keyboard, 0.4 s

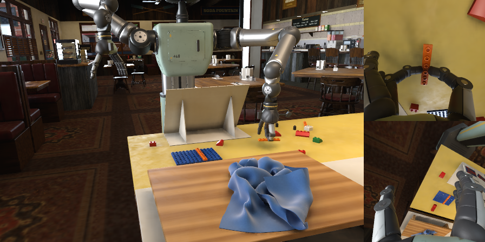R -334 101 1229, 0 100 0, 74 0 67, 126, tips 0 -75 145, 23 74 147, 0 74 147, -23 74 147. L 383 418 1166, 0 100 1, -6 1 -100, 9, tips 0 16 129, 23 -93 136, 0 -10 131, -23 -93 136. Base. Camera 450, -1 26 97, 100 3 0

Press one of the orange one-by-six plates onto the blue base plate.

L> a31 r10 s9 q9 x9
